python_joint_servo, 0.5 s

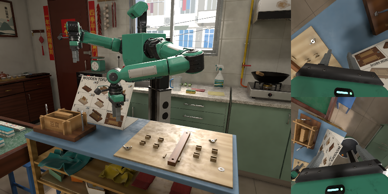R joints 105 27 -88 102 -76 95 -84, 536 -59 371, 0 -1 -100, -34 -94 1, 110. L joints 57 78 -71 112 -101 80 27, 477 451 124, 0 0 -100, -11 -99 0, 52. Torso joints 750. Base. Camera 825 1280 476, -51 -82 -27, -85 53 0
right.servo_j([1.825, 0.466, -1.541, 1.781, -1.324, 1.666, -1.460])
right.gripper.move(0.110)
left.servo_j([1.003, 1.363, -1.243, 1.958, -1.765, 1.393, 0.478])
left.gripper.move(0.052)
torso.move(0.750)
base.move(0.000, 0.000, 0.000)

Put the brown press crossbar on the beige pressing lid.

right.servo_j([1.824, 0.467, -1.542, 1.780, -1.325, 1.666, -1.462])
left.servo_j([0.864, 1.645, -1.300, 1.984, -1.707, 1.144, 0.534])
left.gripper.move(0.054)
